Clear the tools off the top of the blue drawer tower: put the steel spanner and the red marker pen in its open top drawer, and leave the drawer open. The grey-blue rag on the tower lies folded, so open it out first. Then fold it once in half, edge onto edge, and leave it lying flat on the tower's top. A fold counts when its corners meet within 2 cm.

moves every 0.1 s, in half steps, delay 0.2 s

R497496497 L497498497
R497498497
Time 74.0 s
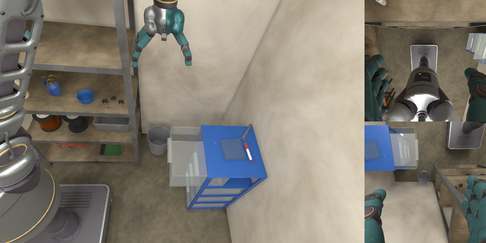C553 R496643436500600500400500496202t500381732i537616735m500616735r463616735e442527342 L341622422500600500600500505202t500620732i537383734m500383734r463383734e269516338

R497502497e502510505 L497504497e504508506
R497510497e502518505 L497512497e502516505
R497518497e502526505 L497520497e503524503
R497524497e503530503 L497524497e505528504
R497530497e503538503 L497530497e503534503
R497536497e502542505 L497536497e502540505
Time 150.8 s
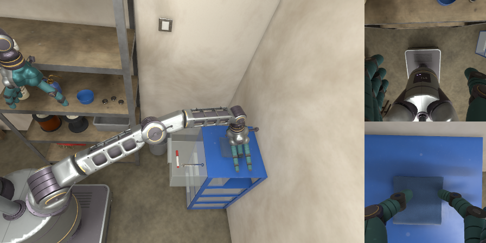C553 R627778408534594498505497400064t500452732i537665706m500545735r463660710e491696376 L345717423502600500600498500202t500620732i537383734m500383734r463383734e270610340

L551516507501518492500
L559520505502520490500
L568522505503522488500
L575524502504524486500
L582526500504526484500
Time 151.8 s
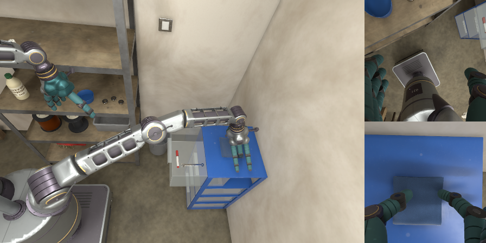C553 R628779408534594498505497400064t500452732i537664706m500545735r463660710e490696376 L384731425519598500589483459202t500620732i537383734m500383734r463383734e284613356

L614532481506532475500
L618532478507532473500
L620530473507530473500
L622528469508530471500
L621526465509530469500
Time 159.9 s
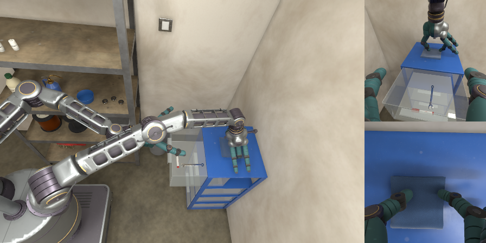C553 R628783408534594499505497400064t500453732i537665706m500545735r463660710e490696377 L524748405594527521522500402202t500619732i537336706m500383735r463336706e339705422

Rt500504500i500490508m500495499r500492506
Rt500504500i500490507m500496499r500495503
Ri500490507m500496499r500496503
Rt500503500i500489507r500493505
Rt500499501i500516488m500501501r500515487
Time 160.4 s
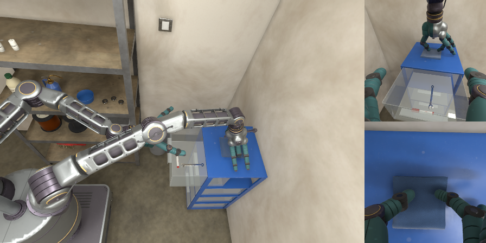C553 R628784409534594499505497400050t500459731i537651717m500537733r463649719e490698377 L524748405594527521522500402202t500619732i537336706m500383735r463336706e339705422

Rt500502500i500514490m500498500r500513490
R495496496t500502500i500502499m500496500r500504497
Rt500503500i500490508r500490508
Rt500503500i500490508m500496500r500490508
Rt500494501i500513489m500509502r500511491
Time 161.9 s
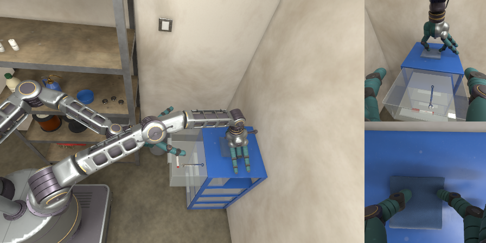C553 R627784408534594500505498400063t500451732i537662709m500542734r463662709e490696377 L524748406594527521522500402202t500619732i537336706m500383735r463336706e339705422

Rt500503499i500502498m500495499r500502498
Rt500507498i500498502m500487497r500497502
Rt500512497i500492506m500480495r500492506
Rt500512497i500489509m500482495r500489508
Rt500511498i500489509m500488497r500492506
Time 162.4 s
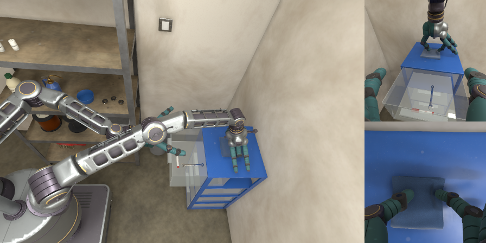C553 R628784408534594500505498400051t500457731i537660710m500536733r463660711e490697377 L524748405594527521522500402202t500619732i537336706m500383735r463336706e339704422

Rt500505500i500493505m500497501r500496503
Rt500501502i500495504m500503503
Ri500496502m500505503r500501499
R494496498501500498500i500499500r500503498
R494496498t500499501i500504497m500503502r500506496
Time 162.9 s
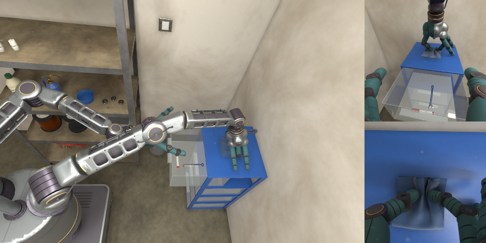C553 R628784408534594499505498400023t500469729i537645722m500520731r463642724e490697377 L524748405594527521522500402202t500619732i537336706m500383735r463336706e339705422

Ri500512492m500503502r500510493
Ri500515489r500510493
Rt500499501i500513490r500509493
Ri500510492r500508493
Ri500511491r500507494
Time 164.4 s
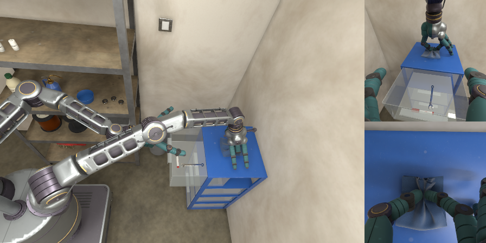C553 R627784411534594499505498400002t500479729i537644723m500510729r463639725e490698377 L524748405594527521522500402202t500619732i537336706m500383735r463336706e339704422

Ri500494503r500492504
Ri500494503m500490496
Rt500508497i500495503
Rt500509497i500493503m500489496
hold
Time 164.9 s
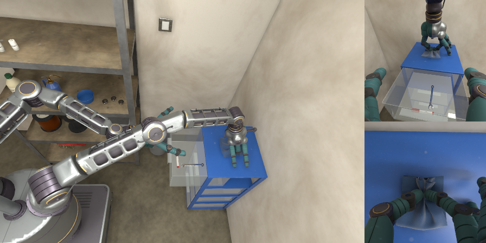C553 R627784411534594499505498400001t500480730i537637727m500510730r463627731e490698377 L524748405594527521522500402202t500619732i537336706m500383735r463336706e339704422

hold
Ri500495502
R494496498t500509497i500495502m500488496
R493486497
R490474498t500510497m500488495
R490466498t500508497i500498501m500490496r500498501
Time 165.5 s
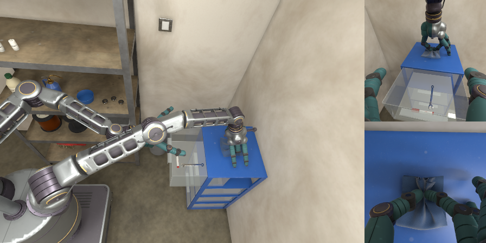C553 R627784411534594499505497400001t500480730i537627731m500510731r463626732e490698377 L524748405594527521522500402202t500619732i537336706m500383735r463336706e339705422

R487460495t500509497r500499500
R484458491i500499500m500489496
R483450493
R481446494t500511496m500486494
R480446491
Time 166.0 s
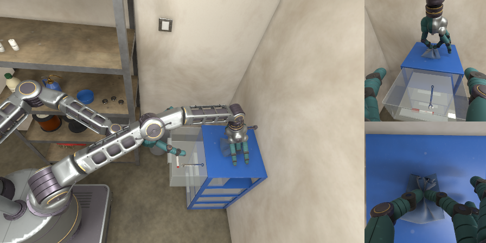C553 R625776411535594500505498400001t500480731i537624732m500510732r463624732e487691378 L524749405594527521522500402202t500619732i537336706m500383735r463336706e339705422

R479448493
R483452493t500511496
R489470495
hold
hold
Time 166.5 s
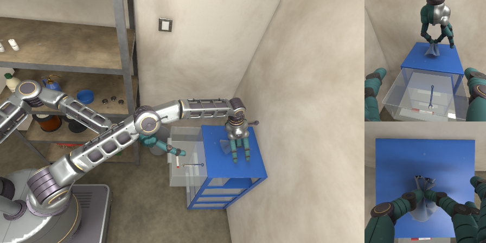C553 R621764410535594500505498400000t500481731i537624732m500509732r463624732e483680379 L524748405594527521522500402202t500619732i537336706m500383735r463336706e339705422

hold
hold
hold
R493492497
R493492497
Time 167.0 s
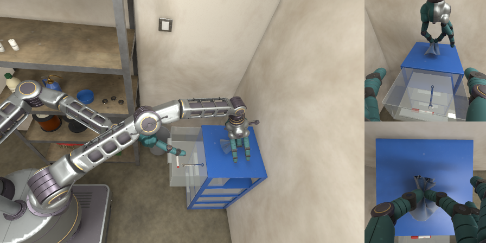C553 R621763409534594500505498400000t500481731i537624732m500510732r463624732e483681379 L525749405594527521522500402202t500619732i537336706m500383735r463336706e339705422

hold
R495494496
hold
hold
hold
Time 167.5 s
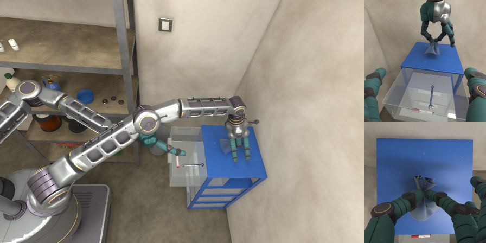C553 R621762409534594500505498400000t500481731i537624732m500510732r463624732e482680379 L524748405594527521522500402202t500619732i537336706m500383735r463336706e339704422

hold
hold
hold
R495492496 Lm500501500
R484476496501500492500 L497498497t500494500m500506500
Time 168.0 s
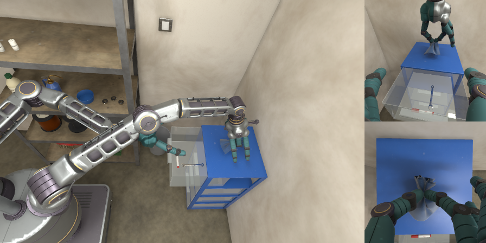C553 R621762409534594500505498400000t500481731i537624732m500510732r463624732e482679379 L524748405594527521522500402202t500619732i537336706m500383735r463336706e339704422

R474458495500500485500 Lt500488500m500512500
R462444497502500481500 L493496497t500489500m500512500
R463446495501500483500 L493498497t500491500m500511500
R461446494500502480500 L497502497501500498500t500493500m500511500
R459440494500502478500 L499504497t500494500m500511500
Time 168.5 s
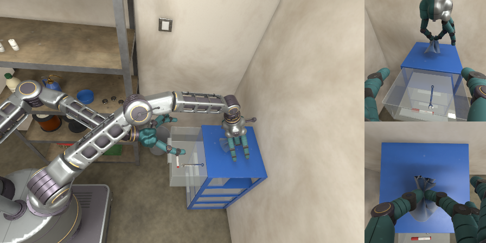C553 R617756409543590501505499400000t500481731i537624732m500510732r463624732e471664382 L524749405594527521522500402186t500609732i537336706m500395735r463336706e338705423

R454434496500502478500m500485494 L494502498t500494499m500511499
R455434494500502478500 L493498495t500493499m500511500
R456440496500502478500 L496498494t500492499m500512500
R457444495500502480500t500512495 L497500497t500491500m500513500
R457444495500502480500 L497500497501500498500t500491500m500512500
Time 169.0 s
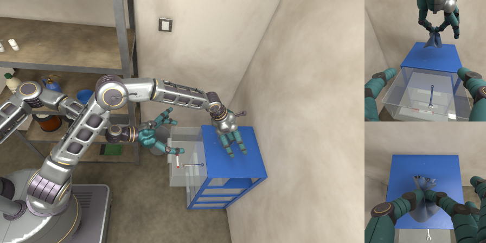C553 R607742407560580503505500400000t500481731i537624732m500509732r463624732e449642381 L524750405594526521522500402159t500599732i537336706m500412734r463336706e338707423

R455442494500502480500 L495500496t500491500m500512500
R454442496499502482500 L495500496t500491500m500512500
R452442495499502482500 L495500496t500490500m500512500
R448440495498502480500 L495500496t500490500m500512500
R443438495498504480500 L495500496501498498500t500489500m500512500
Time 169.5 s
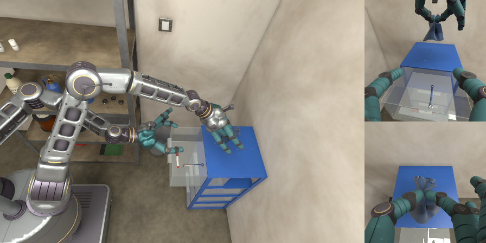C553 R596728406575566505506501400000t500481731i537624732m500509732r463624732e428630381 L523751405594526521522500402128t500587732i537336706m500431734r463336706e338709423

R439432496499504478500 L493500495t500489500m500512500
R431426494500502474500 L493504495t500490500m500512500
R423420493499502471500 L495502496501500498500t500490500m500512500
R419418492500504470500 L493502495t500488500m500512500
R431428493500504474500 L494502498t500488500m500512500
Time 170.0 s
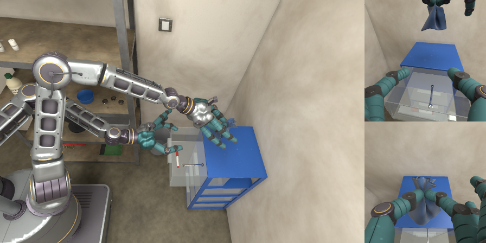C553 R581712405587550506506501400000t500481731i537624732m500509732r463624732e402626385 L523753404594525522522500403095t500572732i537336706m500449735r463336706e338711424

R463458495500504485500 L496500498t500488500m500505500
Lt500488500m500505500
Lt500488500m500503500
R501496498 Lt500488500
Lt500488500
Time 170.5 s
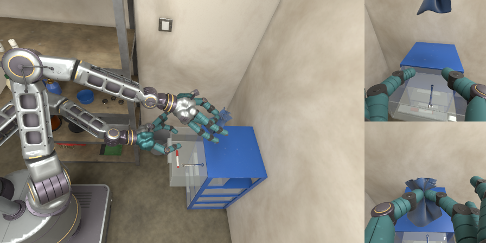C553 R568698404594534505505500400000t500481731i537624732m500509732r463624732e382629390 L522754404595524522522500402065t500556732i537336706m500462735r463336706e338713424

Lt500498499m500502499
L497492497t500499500m500501500
R497496497 L497492497t500495500
Lt500495500m500499500
R496494498 L496496498t500495500
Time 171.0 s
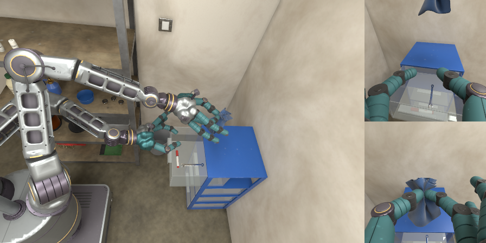C553 R568698404594534504505500400000t500481731i537624732m500509732r463624732e381630391 L522753404595524522522500403051t500545732i537336706m500466734r463336706e337713424

Lt500496499i500502502m500507498r500502502
Lt500499500i500500501m500500501r500500501
Lt500496499i500501501m500504499r500501501
Lt500499500i500500499m500496501r500500499
hold
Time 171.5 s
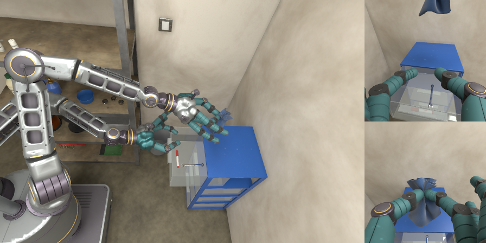C553 R568698404594534504505500400000t500481731i537624732m500509732r463624732e381630391 L522753404595524522522500402042t500539731i537336707m500469733r463336707e337712424

Li500495495m500497501r500495495
Li500496497r500496497
hold
Li500494495r500494495
Li500497497r500497497
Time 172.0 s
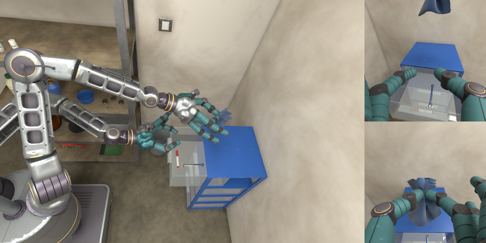C553 R568698404594534504505500400000t500481731i537624732m500509732r463624732e381630391 L522753404595524522522500402044t500537731i537341711m500465735r463341711e337712424

hold
Li500498498r500498498
R502496496490494502500 L501494498t500496501i500497497m500504500r500497497
R510498498473480508500 L505490498501500498500t500496499i500498498m500509498r500498498
R518500494458470512500 L510488496t500499500i500497497m500501500r500497497
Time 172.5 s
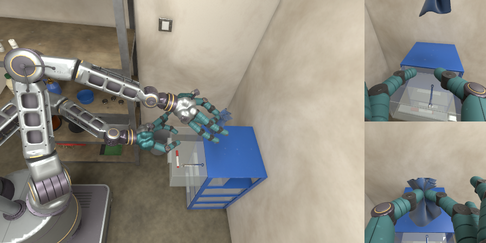C553 R568698404594534504505500400000t500481731i537624732m500509732r463624732e381630391 L522753404595524522522500402044t500537731i537339710m500465735r463339710e337712424

R523500492453466515500 L511488494500500496500t500497499m500505499
R521500496454464517500 L509488495t500490497i500500499m500514495r500500499
R519498497454464517500 L508490497502500496500t500500501i500495496m500501500r500495496
R519496497454466515500 L510488496t500501501i500494494m500495502r500494494
R520498498454466515500e589478408 L510490496501500498500i500494494r500494494
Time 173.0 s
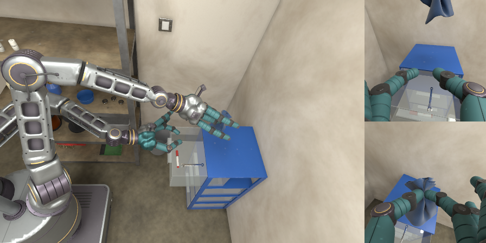C553 R573700404587548513531466412000t500481731i537624732m500509732r463624732e394617371 L525751404595522522522500403030t500532731i537342712m500474733r463341712e339714424

R520500500454466515500e597486411 L510488498500500496500i500494494r500494494
R521502496454466515500e598498422 L510488496i500496496r500496496
R516502498461470514500e586506441 L508490497i500496497r500496497
R508500497475480509500e563508459 L506490496501500498500
R501496498487488505500
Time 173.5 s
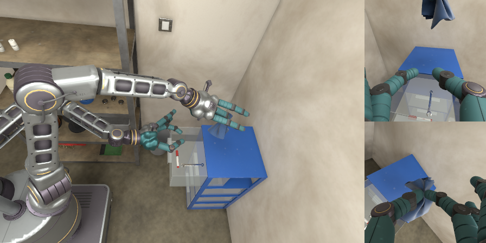C553 R578702405574566513563440450000t500481731i537624732m500509732r463624732e416612348 L528749403596520522522500402035t500533732i537343713m500470735r463343713e341715423

R498496499490490502500 L499492497501500498500i500494494r500494494
R500498496488488503500e546510469 L501492498i500494494r500494494
R502500494488488503500 L503494499501500498500i500494494r500494494
R503500493487486505500e537512485 L503494497i500496496r500496496
R501500494484480506500e529510499 L503492497501500498500
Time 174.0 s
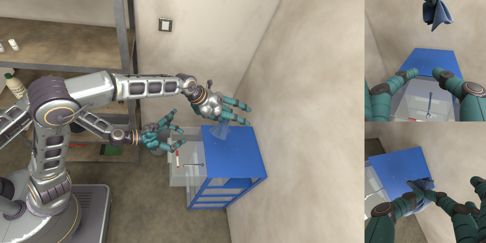C553 R580703405567573511572437471000t500481731i537624732m500509733r463624732e428614339 L529748403596519522522500402035t500533732i537342712m500470735r463341712e343715422

R498500495482472506500e520508509 L503490497i500496496r500496496
R499500493483470508500 L506492496501500498500i500496496r500496496
R499502493483468508500e510510539 L507492494i500496496r500496496
R499504493479464508500 L506490496501500498500i500496496r500492493
R500506496479462508500e510518563 L506490496i500496497
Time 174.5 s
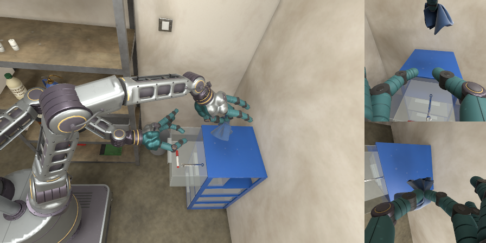C553 R582705405561579512579439497000t500481731i537624732m500509732r463624732e434616337 L531747403596518522522500402035t500533732i537344714m500470735r463344714e344716422

R501506494476464510500e513524577 L508490497500500496500i500495496
R501506498474462511500e522530577 L508490497r500494494
R502508496474460511500 L508490497i500494494
R502510494474460511500 L509488495501500498500i500494494r500495496
R503508493474458511500 L509488495502500496500i500494494r500496496
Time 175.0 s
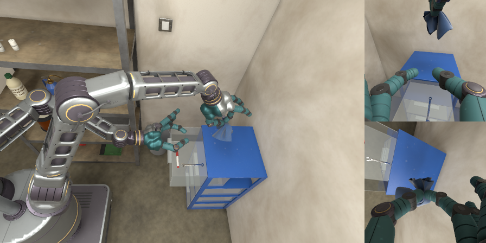C553 R582707404547587514579451538000t500481731i537624732m500509732r463624732e437620350 L534745403596516522522500403035t500533732i537343713m500470735r463339710e346717421

R502510496474456511500 L508490497i500493494r500496496
R502510496473452512500 L510490498502500496500
R502508494476448511500 L510488496
R503506493480446511500 L510488496i500496496
R503504493484446513500 L509486493500500496500
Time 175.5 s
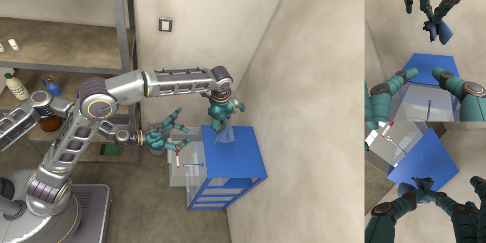C553 R583711404532595508557474578000t500481731i537624732m500509732r463624732e449630360 L537743402597514522522500402035t500533732i537340710m500470735r463336707e348718420

R501502492486446513500 L509486495e514522493
R502504494486446513500 L510490498502500496500i500495495
R502504496488446512500 L512488498
R502504496488446512500 L510488496502500496500
R499504493488452512500 L508488497
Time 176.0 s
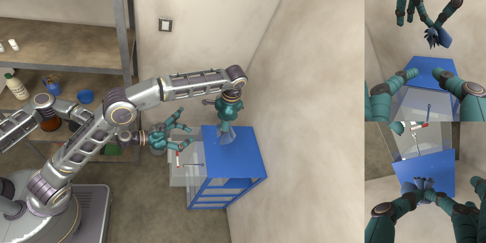C553 R583712403516599505511493599000t500481731i537624732m500509732r463624732e464644364 L540741402597512522522500402035t500533732i537340710m500470735r463336707e350720418

R498502495492472508500 L503492497
hold
hold
hold
hold
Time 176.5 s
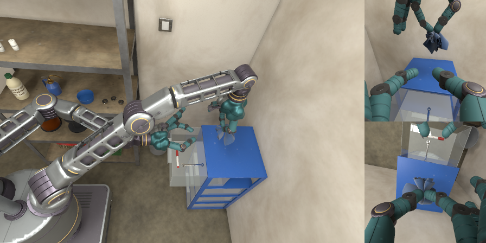C553 R584714402506600501476500597000t500481731i537624732m500509732r463624732e477658365 L542740401597511522522500402035t500533732i537340710m500470735r463336707e352720417

R497498497
R497500497 L501498498
R496500498 L501498498
hold
hold
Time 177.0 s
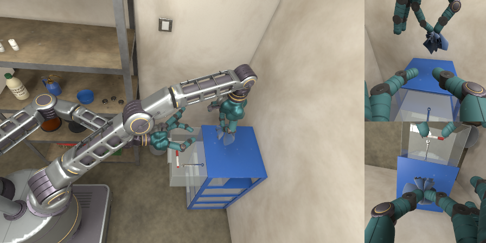C553 R584714402506600501477500597000t500481731i537624732m500509732r463624732e477658365 L542740401597510522522500402035t500533732i537340710m500470735r463336707e352721417

hold
hold
hold
hold
hold
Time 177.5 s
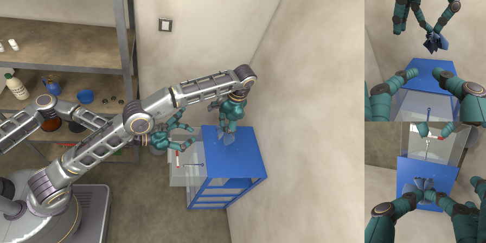C553 R584714403506600501477500597000t500481731i537624732m500509732r463624732e477658365 L543740401597510522522500402035t500533732i537340710m500470735r463336707e352721417

L523504492503494488500t500499500i500496496m500501500
L547514487507490479500t500498500i500497497m500504499r500501501
L558522481508486475500t500499500i500496496m500501500r500499500e574596444
R495498496 L554518486509484473500t500498500i500497497m500505499r500502502e577562437
L553516483509484473500t500500501i500494494m500499500r500501500e584542425
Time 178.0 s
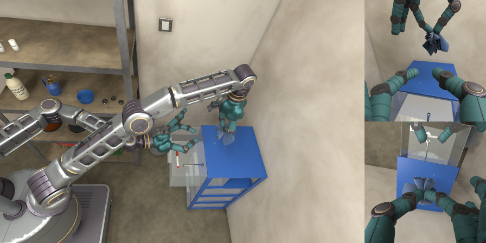C553 R584714402506600501477500597000t500481731i537624732m500509732r463624732e477658365 L548741400597504525525500403033t500532731i537340711m500471734r463336707e358730414

Re510516507 L553520483509484473500r500501500e591530415
L554518481507484473500i500494494r500495495e596520402
L551520483508486477500i500494494r500494494e593516394
R496496498 L530506487506490485500e561510424
L505494493r500494494
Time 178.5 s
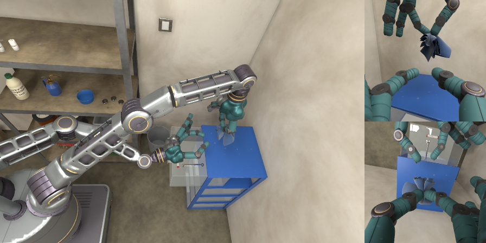C553 R584714402507600502477500597000t500481731i537624732m500509732r463624732e476657366 L565747398590478538539500408032t500532732i537341712m500471734r463341712e383739389

Li500494494r500493494
R492498499 Lr500493494
Lr500494494
R495498496 Li500493494r500498498
L499496497i500493494r500498498
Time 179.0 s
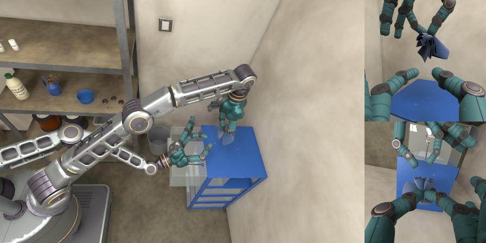C553 R584714403506600501477500597000t500481731i537624732m500509732r463624732e476657366 L567747397588473540542500409032t500532732i537342712m500471734r463338709e386739386

Lr500495495
R495496496 Lr500495496
R495496496
Lr500498498
hold
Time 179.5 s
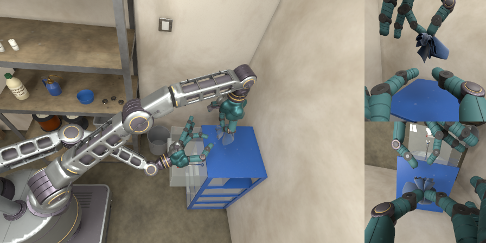C553 R584714402506600501477500597000t500481731i537624732m500509732r463624732e476657366 L567748397588474540542500409032t500532732i537336707m500471734r463338709e386739386

hold
hold
hold
hold
hold
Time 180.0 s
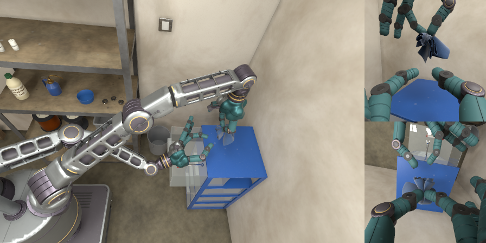C553 R584714402506600501477500597000t500481731i537624732m500509732r463624732e476657366 L567748397588474540542500409032t500532732i537336707m500471734r463336706e386739386

hold
hold
hold
hold
hold
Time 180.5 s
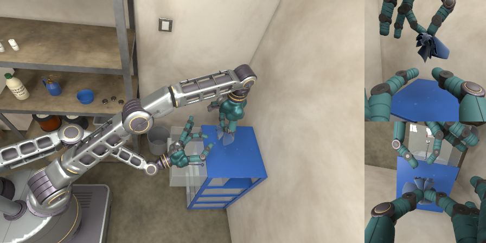C553 R584714402506600501477500597000t500481731i537624732m500509732r463624732e476657366 L567748397588474540542500409032t500532732i537336707m500471734r463336706e386739386

hold
L513496505t500497499m500501500e523494473
L529498514m500502500e535484454
L537496516t500491497i500504503m500512496r500506505e542482442
L534494517t500498500i500500499m500503500r500501500e538486442
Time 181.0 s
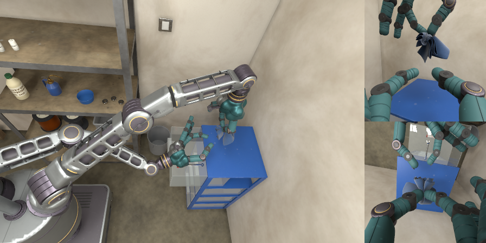C553 R584714402506600501477500597000t500481731i537624732m500509732r463624732e476657366 L568748397588474540542500409032t500531732i537336707m500471734r463336706e387738385

L531490515t500494498i500501501m500508497r500503503
L527486514t500502501i500497497m500496502r500496497
R494496498 L517482507i500499499m500497502
L507476503
L503472499i500494495
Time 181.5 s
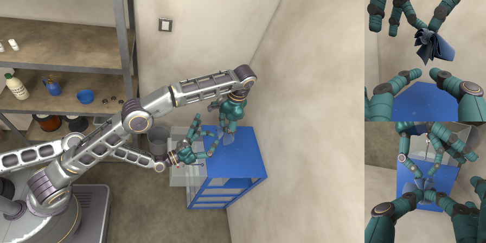C553 R584714402506600501477500597000t500481731i537624732m500509732r463624732e475656366 L579747402588473539541500409018t500525730i537336706m500479732r463337708e395736372

L501468498i500494494
L499468497i500494494
L499470497
L499480497i500496496
Li500496496
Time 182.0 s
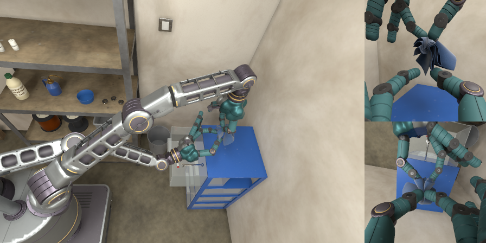C553 R584714402506600501477500597000t500481731i537624732m500509732r463624732e476657366 L580741403588473540542500409025t500527731i537340710m500475735r463336707e396733371

Li500496496
Li500496496
L494494498i500496496
Li500496496
L496494498t500496500i500493494m500505500
L499496502
